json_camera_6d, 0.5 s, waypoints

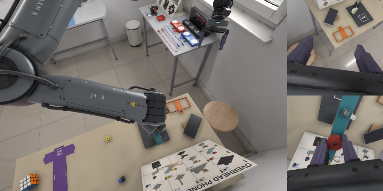R 52 151 588, 10 51 86, 68 -67 32, 32. L 350 -259 677, -17 95 26, -94 -23 25, 94. Base. Camera 818, -10 -51 -86
{"right": {"position": [0.052, 0.151, 0.588], "rotation": [-0.730, -0.546, 0.410, 0.675, -0.667, 0.315], "gripper": 0.032}, "left": {"position": [0.350, -0.259, 0.677], "rotation": [-0.298, 0.201, -0.933, -0.940, -0.233, 0.250], "gripper": 0.094}, "base": [0.000, 0.000, 0.000]}

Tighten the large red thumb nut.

{"right": {"position": [0.051, 0.151, 0.589], "rotation": [-0.196, -0.831, 0.520, 0.975, -0.221, 0.015], "gripper": 0.047}, "left": {"position": [0.350, -0.259, 0.677], "rotation": [-0.298, 0.201, -0.933, -0.940, -0.233, 0.250], "gripper": 0.094}, "base": [0.000, 0.000, 0.000]}
